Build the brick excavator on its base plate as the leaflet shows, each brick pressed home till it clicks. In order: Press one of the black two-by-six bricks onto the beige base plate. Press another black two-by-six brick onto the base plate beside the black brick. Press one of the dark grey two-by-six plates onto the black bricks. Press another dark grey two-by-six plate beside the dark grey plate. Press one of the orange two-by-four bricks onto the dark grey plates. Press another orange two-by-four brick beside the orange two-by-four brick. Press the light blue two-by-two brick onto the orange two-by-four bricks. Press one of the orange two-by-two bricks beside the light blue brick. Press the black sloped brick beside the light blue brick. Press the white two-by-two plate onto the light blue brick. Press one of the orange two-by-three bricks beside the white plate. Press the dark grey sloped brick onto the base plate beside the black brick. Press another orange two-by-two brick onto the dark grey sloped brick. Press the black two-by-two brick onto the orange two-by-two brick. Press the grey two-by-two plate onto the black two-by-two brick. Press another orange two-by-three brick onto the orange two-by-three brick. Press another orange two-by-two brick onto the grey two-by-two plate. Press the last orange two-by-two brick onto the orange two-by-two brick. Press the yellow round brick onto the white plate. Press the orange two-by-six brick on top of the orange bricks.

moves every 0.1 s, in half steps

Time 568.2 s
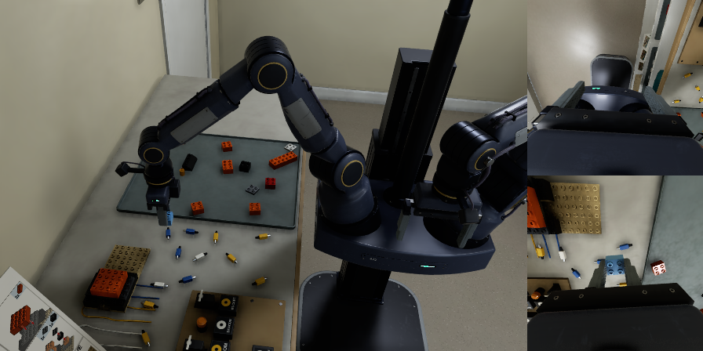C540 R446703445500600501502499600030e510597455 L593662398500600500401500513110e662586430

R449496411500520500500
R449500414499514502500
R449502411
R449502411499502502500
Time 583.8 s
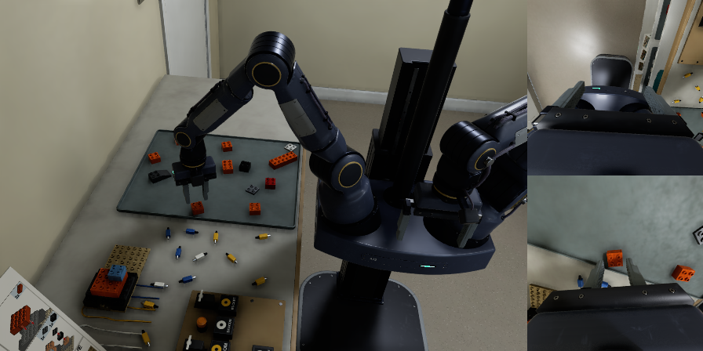C540 R463714479501600500594500534040e511596459 L593662398500600500401500513110e662586430

hold
hold
hold
R502500501
hold
hold
hold
R503498500
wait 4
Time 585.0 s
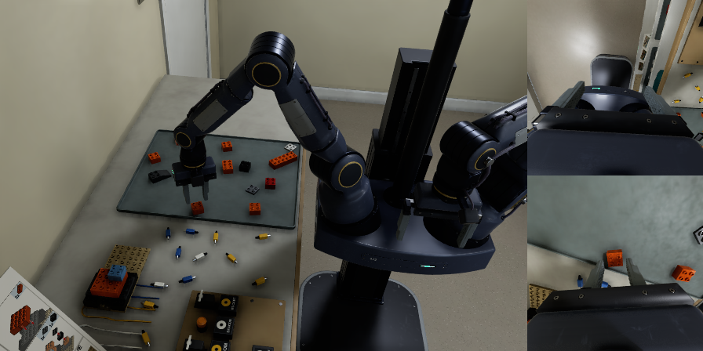C540 R463714478501600500594500534040e511596458 L593662398500600500401500513110e662586430

R502502501
R502508501500502500500
R502516501
R502522501
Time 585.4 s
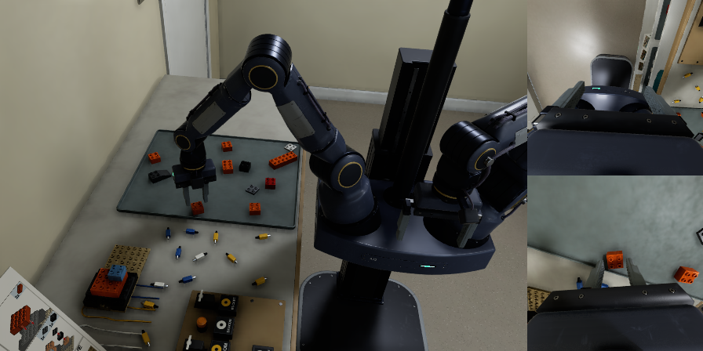C540 R463717478501600500594499533040e509598458 L593662398500600500401500513110e662586430

R502526501
R502526501
R502518501
R502510501
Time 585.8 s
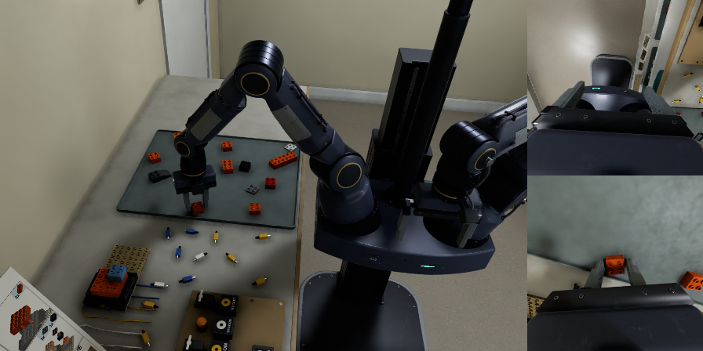C540 R463722479501600500594499533040e505600457 L593662398500600500401500513110e662586430

hold
hold
hold
R502498501499500502460
hold
